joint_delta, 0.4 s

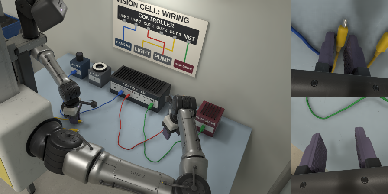R joints 70 76 -64 115 93 -89 -27, 441 -388 158, 7 16 -98, 91 -42 0, 45. L joints 89 28 -114 130 71 -70 43, 341 70 14, 3 -5 -100, -89 -46 0, 18. Torso joints 316. Base. Camera -266 -672 968, 65 39 -65, 57 -82 8

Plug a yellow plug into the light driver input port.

L502502502502503498504482 B500500500
